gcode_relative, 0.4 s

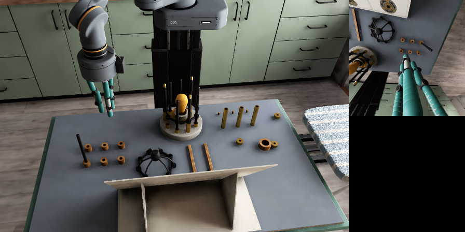R 585 -241 239, 0 1 -100, 84 -54 -1, 24. Base. Camera 1279 -61 863, -72 3 -69, 3 100 1

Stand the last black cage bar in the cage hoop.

G91 G1 X30.3 Y-75.3 Z-15.9
